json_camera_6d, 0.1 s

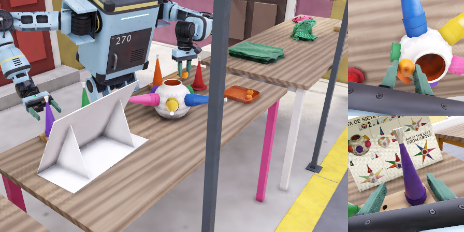R -528 -12 1515, 67 53 -52, -73 34 -60, 84. L 48 -197 1679, -1 89 46, -88 22 -43, 31. Base. Camera 797, 0 -89 -46
{"right": {"position": [-0.528, -0.012, 1.515], "rotation": [0.138, -0.776, -0.615, -0.727, 0.342, -0.595], "gripper": 0.084}, "left": {"position": [0.048, -0.197, 1.679], "rotation": [0.482, 0.407, -0.776, -0.876, 0.217, -0.430], "gripper": 0.031}, "base": [0.000, 0.000, 0.000]}

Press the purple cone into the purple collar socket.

{"right": {"position": [-0.530, -0.006, 1.511], "rotation": [0.140, -0.787, -0.600, -0.730, 0.327, -0.600], "gripper": 0.084}, "left": {"position": [0.014, -0.196, 1.663], "rotation": [0.519, 0.390, -0.761, -0.855, 0.234, -0.464], "gripper": 0.030}, "base": [0.000, 0.000, 0.000]}
